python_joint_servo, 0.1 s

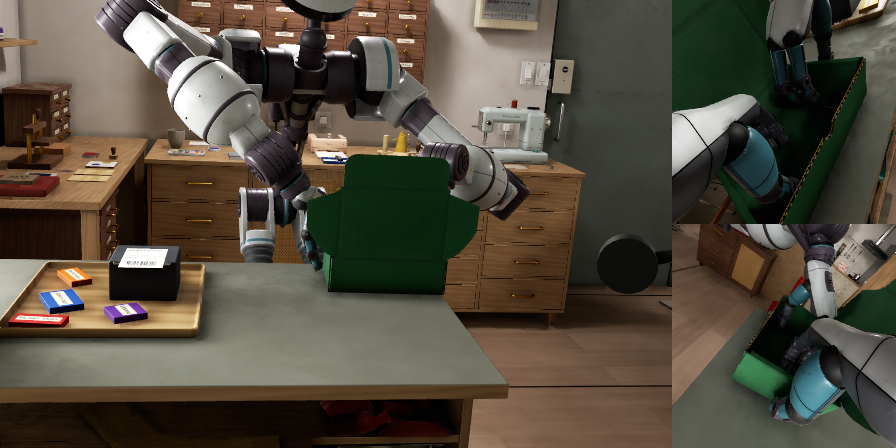R joints 140 36 -139 99 -23 24 109, 716 -80 902, 2 8 -100, 19 98 8, 47, tips 22 26 153, 30 92 154, 6 94 154. L joints 73 36 -46 106 56 -73 4, 736 71 883, 1 0 -100, -70 72 -1, 56, tips 22 -19 153, 30 -96 155, 6 -96 154. Torso joints 434. Base. Camera 2173 -510 1361, -93 27 -24, 27 96 6
right.servo_j([2.449, 0.623, -2.425, 1.732, -0.399, 0.425, 1.905])
right.gripper.move(0.047)
right.move_thumb(0.022, 0.026, 0.153)
right.move_index(0.030, 0.092, 0.154)
right.move_middle(0.006, 0.094, 0.154)
left.servo_j([1.274, 0.631, -0.806, 1.844, 0.973, -1.268, 0.070])
left.gripper.move(0.056)
left.move_thumb(0.022, -0.019, 0.153)
left.move_index(0.030, -0.096, 0.155)
left.move_middle(0.006, -0.096, 0.154)
torso.move(0.434)
base.move(0.000, 0.000, 0.000)

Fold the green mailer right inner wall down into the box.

right.servo_j([2.449, 0.599, -2.445, 1.721, -0.450, 0.434, 1.962])
right.gripper.move(0.041)
right.move_thumb(0.022, 0.028, 0.153)
right.move_index(0.030, 0.088, 0.154)
right.move_middle(0.006, 0.091, 0.154)
left.servo_j([1.268, 0.628, -0.813, 1.837, 0.965, -1.265, 0.069])
left.move_thumb(0.023, -0.019, 0.154)
torso.move(0.436)
